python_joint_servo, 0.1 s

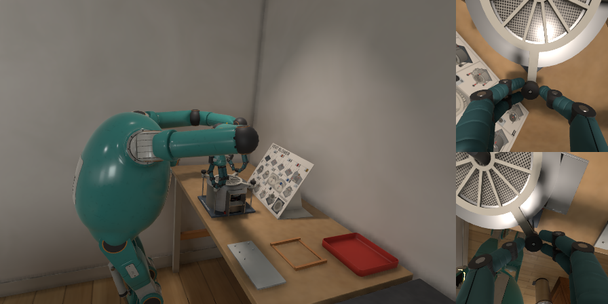R joints 101 63 -77 131 98 -82 161, 333 -127 159, 0 0 -100, 31 -95 0, 21, tips 0 -19 145, 12 18 146, -12 20 146. L joints 99 39 -73 82 -87 91 -160, 518 53 158, 1 -1 -100, -72 70 -1, 21, tips 0 19 145, 12 -19 147, -12 -19 146. Torso joints 469. Base. Camera -112 -1209 615, 40 88 -25, 92 -39 8
right.servo_j([1.766, 1.105, -1.350, 2.288, 1.718, -1.439, 2.813])
right.gripper.move(0.021)
right.move_thumb(0.000, -0.019, 0.145)
right.move_index(0.012, 0.018, 0.146)
right.move_middle(-0.012, 0.020, 0.146)
left.servo_j([1.735, 0.682, -1.266, 1.427, -1.516, 1.582, -2.800])
left.gripper.move(0.021)
left.move_thumb(0.000, 0.019, 0.145)
left.move_index(0.012, -0.019, 0.147)
left.move_middle(-0.012, -0.019, 0.146)
torso.move(0.469)
base.move(0.000, 0.000, 0.000)

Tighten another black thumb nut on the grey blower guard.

right.servo_j([1.764, 1.105, -1.350, 2.288, 1.717, -1.438, 2.809])
right.gripper.move(0.026)
right.move_thumb(0.000, -0.022, 0.145)
right.move_index(0.012, 0.022, 0.146)
right.move_middle(-0.012, 0.023, 0.146)
left.servo_j([1.735, 0.682, -1.266, 1.426, -1.515, 1.582, -2.796])
left.gripper.move(0.026)
left.move_thumb(0.000, 0.022, 0.145)
left.move_index(0.012, -0.022, 0.147)
left.move_middle(-0.012, -0.022, 0.146)
